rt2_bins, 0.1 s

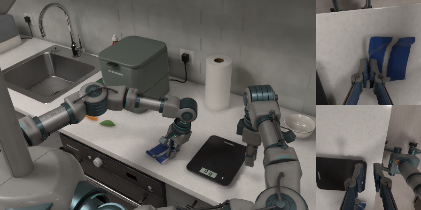R 469 -379 182, 0 0 -100, -99 -13 0, 19. L 503 -68 19, -15 25 -96, 19 96 22, 3. Base. Camera -233 -583 888, 65 49 -58, 56 -82 -7

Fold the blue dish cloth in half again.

0 128 128 128 128 128 128 206 128 128 130 128 128 128 255 128 128 128
